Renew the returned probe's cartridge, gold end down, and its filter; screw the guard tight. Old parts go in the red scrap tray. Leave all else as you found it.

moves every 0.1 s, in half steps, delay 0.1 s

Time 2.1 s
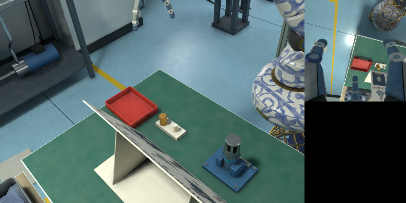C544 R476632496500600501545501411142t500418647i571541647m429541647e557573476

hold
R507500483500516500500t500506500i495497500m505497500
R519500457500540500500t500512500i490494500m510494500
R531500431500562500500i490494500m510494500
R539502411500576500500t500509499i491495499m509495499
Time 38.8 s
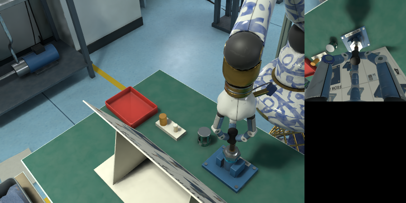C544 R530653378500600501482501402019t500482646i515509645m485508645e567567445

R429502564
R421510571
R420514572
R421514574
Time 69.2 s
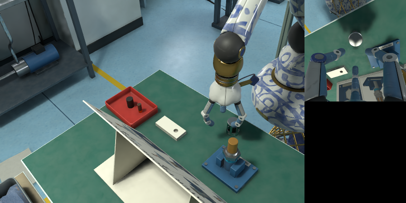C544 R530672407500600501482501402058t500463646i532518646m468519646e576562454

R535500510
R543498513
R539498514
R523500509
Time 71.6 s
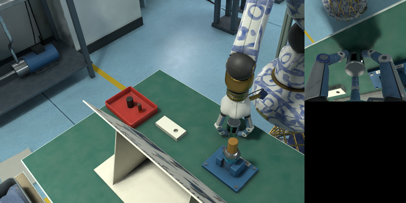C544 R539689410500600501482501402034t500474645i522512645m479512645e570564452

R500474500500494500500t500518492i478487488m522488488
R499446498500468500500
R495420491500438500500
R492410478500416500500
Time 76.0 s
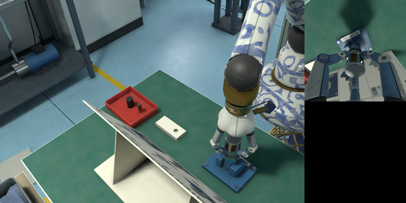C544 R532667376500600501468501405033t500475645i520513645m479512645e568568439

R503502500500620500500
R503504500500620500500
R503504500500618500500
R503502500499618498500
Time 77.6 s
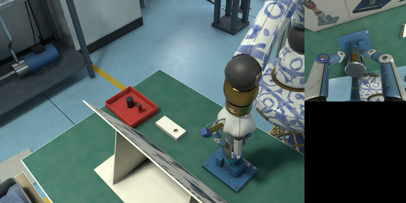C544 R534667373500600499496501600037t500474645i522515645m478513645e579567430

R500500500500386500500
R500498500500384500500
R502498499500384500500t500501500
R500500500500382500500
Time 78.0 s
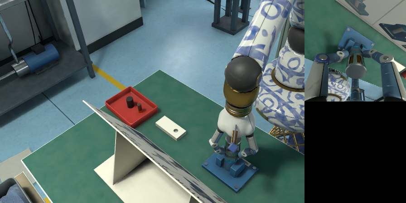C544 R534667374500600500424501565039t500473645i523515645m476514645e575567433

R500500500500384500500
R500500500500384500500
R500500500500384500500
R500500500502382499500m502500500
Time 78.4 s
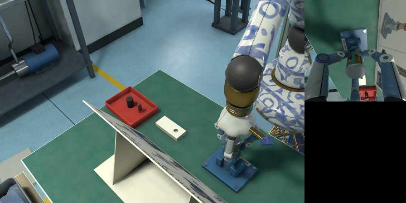C544 R534667375500600500402500481039t500474645i523515645m476514645e573567435

R498500501502382499500
R500500500500384500500e478506517
R502500499500384500500m502499499
R500500500500386500500t500500499
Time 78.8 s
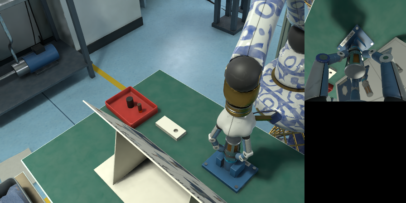C544 R532667376500600501454501411039t500473645i523515645m476514646e568568438

R499500498500384500500
R499500498500384500500
R500500500502386499500
R500498500502384499500
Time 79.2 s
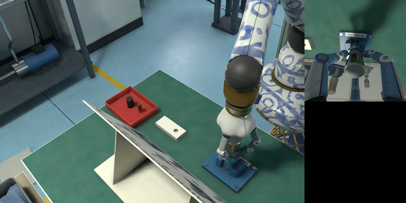C544 R531667375499600500539501408039t500472645i523515645m477513645e564570441

R500498500500384500500t500502500m500500501
R500500500500384500500e469514522
R501500502500386500500
R500500500500392500500
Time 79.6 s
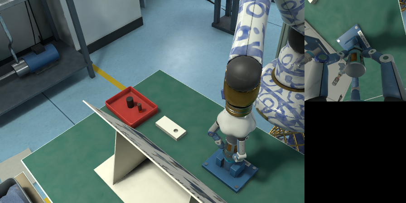C544 R531667373499600501596501473038t500473645i523515645m477513645e558573445

R502500499500404500500t500497502i503500502m500500501
R502500499500440500500t500496502m503498501
R501500502500476500500i503500501
Ri501500500m504498500
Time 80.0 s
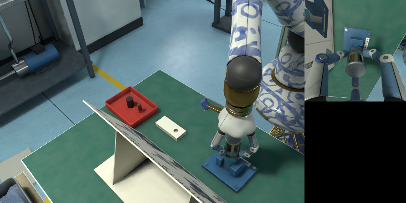C544 R532667372499600500592501539041t500471646i526515647m477513646e553576447

Rt500509497i489494496m509495496
Rt500517494i479488491m519490490
Rt500522490i473484485m525486484
R500500500500506500500t500516493i479488489m521488487
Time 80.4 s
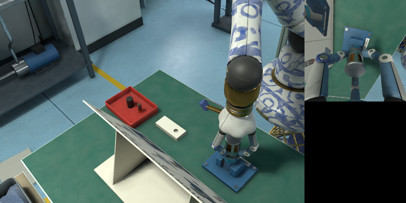C544 R532667373499600500591501541034t500474646i523513646m480511646e552576448

R500498500500542500500t500512495i483490492m517490491
R500498500500582500500i483491492
R500500500500604500500t500513495i482490491m518490490
R500500500500614500500t500516494i479489490m521489489
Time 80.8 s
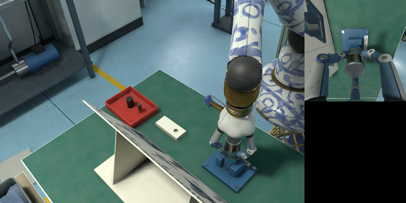C544 R531667373499600500599501510033t500474645i522513645m480511646e555574446

R500498500500616500500t500518493i477487488m523488487
R501498502500618500500t500519492i476487487m524487486
R501500502500618500500m524487485
R501500502500618500500m525487485
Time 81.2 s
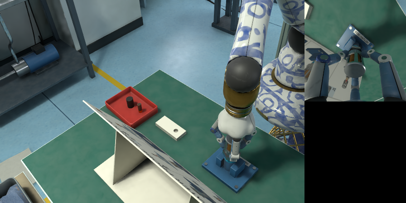C544 R531667374500600501572501430033t500474645i521513645m480511646e562571442

R501498502500616500500e518494490
R503498500500618500500
R503500500500618500500
R504500502500618500500
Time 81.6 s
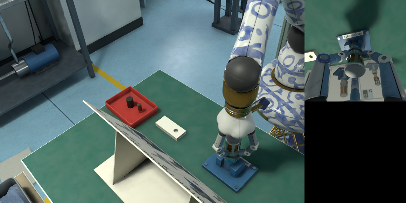C544 R531667376500600501489501401033t500474645i521513645m480511646e566569439

R506498500500618500500
R504498499500618500500
R504500499500616500500
R504500499500616500500
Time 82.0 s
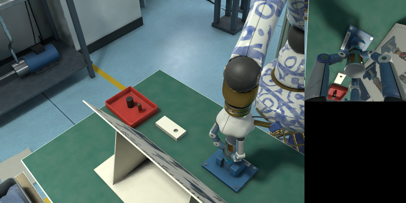C544 R533667376501600501415501447033t500475645i521514645m479511646e571568436

R503498497500616500500
R503498497500616500500i478485487m526487485
R503498497498616501500
R505498496498616501500
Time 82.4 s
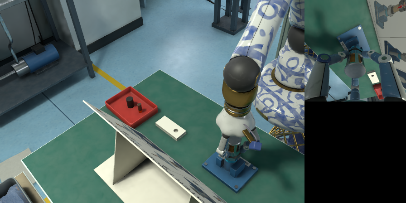C544 R534667375501600500406501533033t500475645i521514645m480511646e574567433

R503498495500618500500
R502500496500616500500
R502500496500610500500
R500500497500594500500t500513495i482488491m520489490
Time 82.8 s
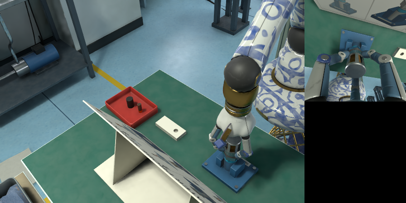C544 R534668373500600499467501594033t500476645i521514645m480512646e578567431

R500500497500554500500t500504498i493496497m507496497
R500500497501510502500t500499500i500501500m499500500
R500500497500458500500t500499500i500501500m499500500e488500508
R500500497500416500500t500498500i501500500m499500500
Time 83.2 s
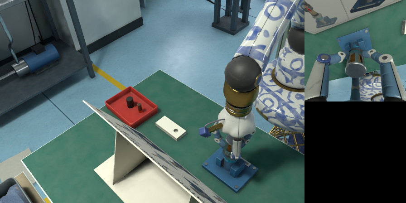C544 R534667373500600499509501600035t500475645i523515646m479513646e579567429

R500500500500394500500t500497500i501499500m499501500
R500500500500384500500t500497500i502499500m499502500
R498500501500384500500t500499500
R500500500500384500500m500502499
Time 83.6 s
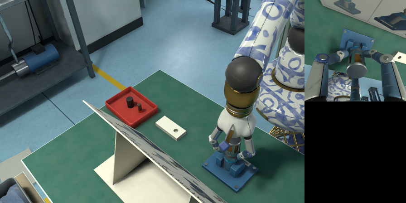C544 R534667374500600500439500580040t500472645i524516646m476513647e576567432

R500500500500382500500
R500500500500384500500
R500500500500382500500m501500500
R500500500502382499500m501499500
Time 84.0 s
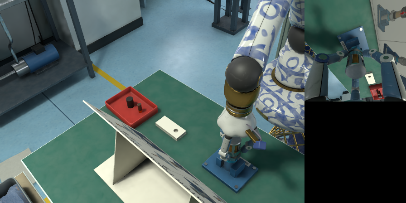C544 R534667375500600500400500503042t500472645i525515646m476515646e573567434

R500500500502384499500i499500500
R500500500500386500500
R500498500500384500500e478506517
R500498500500384500500
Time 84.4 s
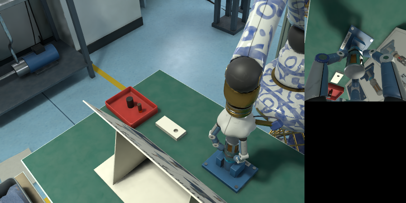C544 R533668376500600501435500424041t500472645i525515646m476515646e570568437

R500500500502386499500
R501500502502384499500
R500500500500384500500
R500500500500384500500
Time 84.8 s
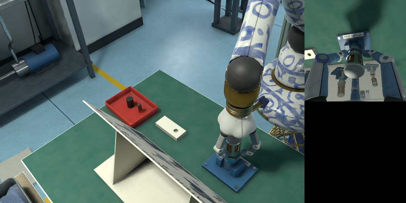C544 R531667375500600501518501402041t500472645i524515646m476514646e565569440

R500500500500384500500
R500500500500384500500
R500500500500382500500e466516522
R500500500500384500500
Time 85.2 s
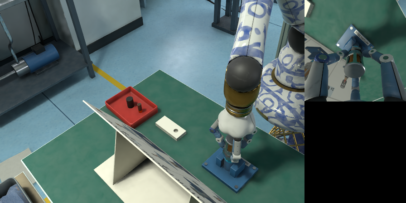C544 R531667374499600500588501452041t500472645i524515646m476514646e560571443

R500500500500392500500
R500500500500406500500t500500501i499498501m501499501
R500500500500442500500t500502501i498497501m503498501
R498500501500478500500t500503501i497497500
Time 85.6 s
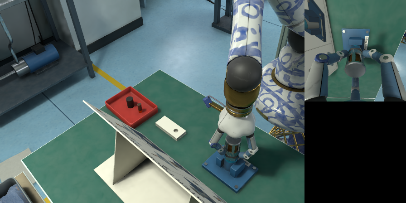C544 R532667373499600500595501531040t500472646i524515646m476514646e553575447

R500500500500494500500t500504501i500499500m504497500
R500500500t500503499i495496498m505497498
Rt500511496i485490493m515491493
Rt500515493i479487489m520489489
R500500500500508500500i480488490
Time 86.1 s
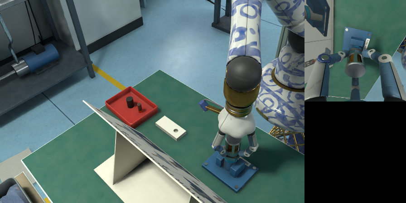C544 R532667373499600500591501541036t500474647i523514647m479512647e552576448

R500500500500542500500
R500498500500580500500i481488491m518489491
R500498500500604500500t500515494i480487490m519488490
R501500502500616500500t500517492i478486488m521487488
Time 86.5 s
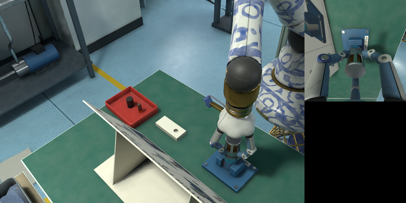C544 R531668373499600500599501511034t500474646i522513646m480512646e555574446

R501500502500616500500t500520491i475485486m524486486
R501500502500618500500t500521490i475484485m525486485
R501500502500618500500
R501498502500618500500
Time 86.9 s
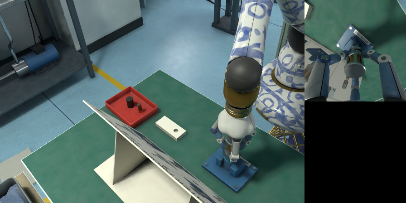C544 R531668374499600501572501430033t500474646i521513646m480512646e562571442

R503498500499616498500
R503500500499618498500
R503498500500616500500
R504498499500616500500
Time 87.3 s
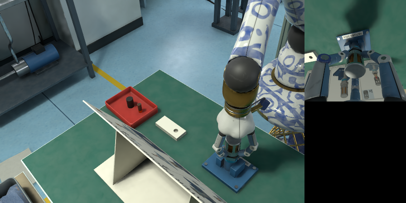C544 R531668376500600500489500401033t500475646i521514646m480512646e567569439

R504498499500618500500e513496491
R504498499500616500500
R504498499500616500500i477482486
R504498499500618500500
